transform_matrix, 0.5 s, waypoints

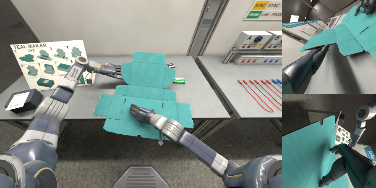R 439 -5 877, 84 3 -54, 0 100 5, 96, tips 13 -15 122, 20 105 124, 4 107 125, -13 107 122, -28 104 102. L 683 170 917, 34 -29 -89, -2 95 -32, 26, tips 57 -103 75, 27 -139 103, 4 -150 105, -18 -144 97, -39 -122 87. Base. Head 0 49. Camera 110 1 1400, 66 0 -75, 0 -100 0
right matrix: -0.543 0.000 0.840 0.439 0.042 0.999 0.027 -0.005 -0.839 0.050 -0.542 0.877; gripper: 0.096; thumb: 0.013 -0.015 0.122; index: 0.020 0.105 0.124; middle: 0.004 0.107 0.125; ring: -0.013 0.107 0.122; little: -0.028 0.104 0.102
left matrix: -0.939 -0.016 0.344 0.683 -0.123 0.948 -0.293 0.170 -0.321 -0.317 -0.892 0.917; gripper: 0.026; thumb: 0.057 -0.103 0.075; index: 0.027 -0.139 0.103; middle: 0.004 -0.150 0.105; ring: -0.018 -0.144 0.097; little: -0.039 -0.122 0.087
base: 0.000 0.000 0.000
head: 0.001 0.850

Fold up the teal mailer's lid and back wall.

right matrix: -0.560 -0.009 0.828 0.439 0.034 0.999 0.033 -0.005 -0.828 0.047 -0.559 0.867; gripper: 0.091; thumb: 0.026 -0.004 0.124; index: 0.028 0.107 0.123; middle: 0.004 0.106 0.125
left matrix: -0.916 0.226 0.331 0.620 0.076 0.909 -0.410 0.166 -0.394 -0.350 -0.850 0.988; gripper: 0.029; thumb: 0.055 -0.105 0.074; index: 0.026 -0.145 0.094; middle: 0.004 -0.153 0.102; little: -0.040 -0.124 0.083
head: -0.001 0.850
